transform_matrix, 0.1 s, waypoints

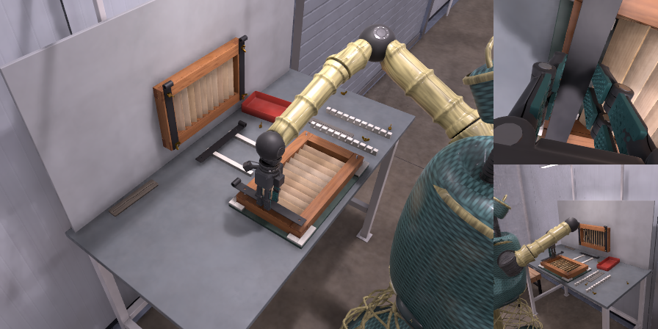R 554 229 81, 0 0 -100, 19 -98 0, 32. Base. Camera -108 895 1127, 55 -48 -69, -66 -75 0
matrix: 0.983 0.186 0.003 0.554 0.186 -0.983 0.001 0.229 0.003 0.000 -1.000 0.081; gripper: 0.032
base: 0.000 0.000 0.000

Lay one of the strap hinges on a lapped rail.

matrix: 0.983 0.184 0.007 0.553 0.184 -0.983 0.002 0.230 0.007 -0.001 -1.000 0.078; gripper: 0.000
base: 0.000 0.000 -0.001
